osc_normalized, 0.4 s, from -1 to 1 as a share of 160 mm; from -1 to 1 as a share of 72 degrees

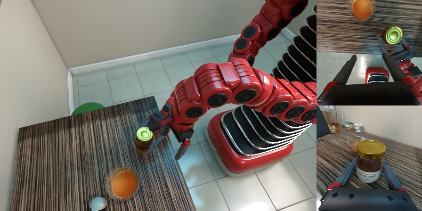R 805 134 802, 84 47 -29, 50 -87 4, 69. L 720 207 897, 15 -1 -99, 16 -99 3, 80. Camera 833 451 1488, -16 -56 -81, -96 29 -1

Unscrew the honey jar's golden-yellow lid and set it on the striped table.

[-0.216, -0.003, 0.013, -0.005, -0.039, 0.001, -0.48, 0.026, -0.348, -0.012, 0.013, -0.003, -0.085, -1.00]
